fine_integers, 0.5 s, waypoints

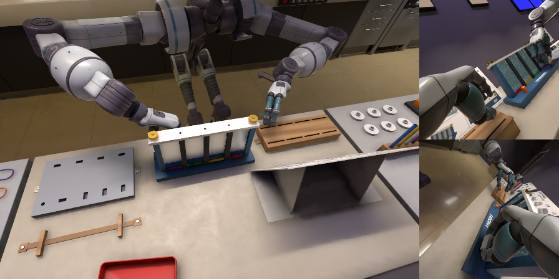R 649 -387 56, 19 -1 -98, 18 98 2, 38, tips 21 29 153, 30 87 154, 6 88 154. L 700 -2 76, 51 -46 -73, -55 49 -68, 31, tips 21 -32 153, 30 -83 155, 6 -84 155. Camera 1136 -459 669, -57 27 -78, 41 91 2
64905,-38729,5608,2640,29425,64,3812,2132,2934,15283,2959,8732,15431,573,8840,15373,69989,-185,7579,-10947,24405,-9643,3104,2124,-3206,15315,3012,-8328,15454,585,-8374,15467

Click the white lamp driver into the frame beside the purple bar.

64822,-39046,4869,2639,29237,196,2325,2441,5614,14565,2924,6853,14931,596,8090,15157,69980,-180,7582,-10949,24405,-9644,3101,2143,-3189,15315,3009,-8330,15452,589,-8347,15465
